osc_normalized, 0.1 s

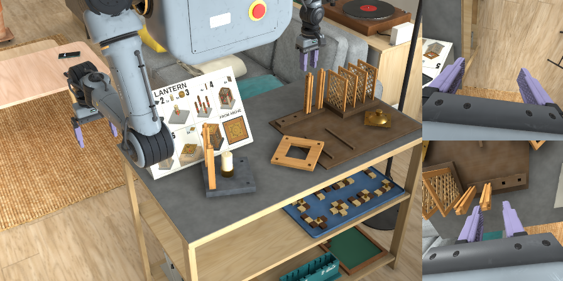R 350 -575 1065, 0 0 -100, -1 100 0, 36. L 274 279 1109, 0 0 -100, 0 100 0, 94. Base. Camera -991 533 1966, 72 -36 -59, -48 -87 -5

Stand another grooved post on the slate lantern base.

[0.012, -0.031, -0.005, 0.000, 0.000, 0.000, 0.23, 0.000, 0.000, 0.000, 0.000, 0.000, 0.000, -1.00, 0.000, 0.000, 0.000]
